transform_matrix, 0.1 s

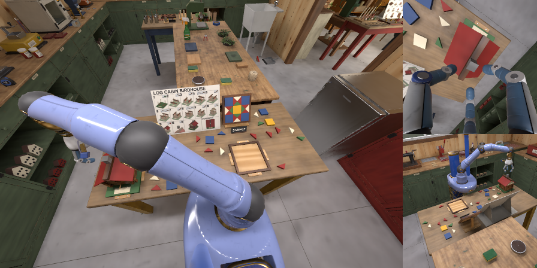R 322 520 278, 0 4 -100, 1 100 4, 56, tips 0 -36 147, 31 18 146, -30 19 146. Base. Head -8 55. Camera 11 141 771, 57 -8 -82, -14 -99 0
matrix: -1.000 0.010 -0.004 0.322 0.010 0.999 0.039 0.520 0.004 0.039 -0.999 0.278; gripper: 0.056; thumb: 0.000 -0.036 0.147; index: 0.031 0.018 0.146; middle: -0.030 0.019 0.146
base: 0.000 0.000 0.000
head: -0.140 0.961

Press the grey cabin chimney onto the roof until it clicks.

matrix: -1.000 0.010 -0.005 0.322 0.010 0.999 0.035 0.520 0.006 0.035 -0.999 0.297; thumb: 0.000 -0.036 0.146; index: 0.031 0.019 0.146; middle: -0.031 0.019 0.146
head: -0.141 0.960
